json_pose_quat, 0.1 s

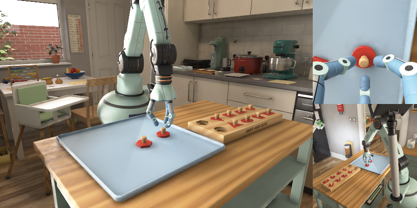R 413 -132 937, 0 0 -100, 54 84 0, 33, tips 0 -24 147, 21 12 147, -21 12 146. Base. Camera 1022 -637 1224, -76 59 -26, 61 79 0
{"arm": {"position": [0.413, -0.132, 0.937], "rotation": [0.002, 0.284, 0.959, 0.000], "gripper": 0.033, "thumb": [0.000, -0.024, 0.147], "index": [0.021, 0.012, 0.147], "middle": [-0.021, 0.012, 0.146]}, "base": [0.000, 0.000, 0.000]}

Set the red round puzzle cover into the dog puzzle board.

{"arm": {"position": [0.415, -0.133, 0.925], "thumb": [0.000, -0.025, 0.147], "index": [0.022, 0.012, 0.146], "middle": [-0.021, 0.012, 0.147]}}
